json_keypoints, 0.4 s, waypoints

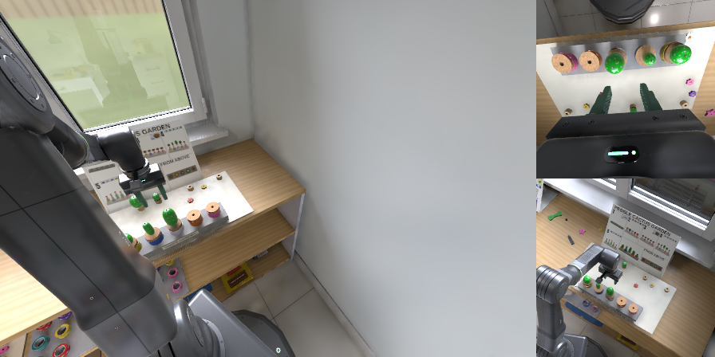R 447 -204 188, 0 0 -100, 37 93 0, 51. Base. Camera -121 -68 701, 43 -59 -69, -81 -59 0
{"arm": {"points": [446.6, -203.9, 308.2, 433.6, -236.6, 188.1, 460.2, -170.7, 188.3]}, "base": [0.0, 0.0, 0.000]}

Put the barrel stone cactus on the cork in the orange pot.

{"arm": {"points": [567.1, -194.0, 286.4, 551.8, -231.7, 166.3, 582.5, -155.6, 166.5]}}
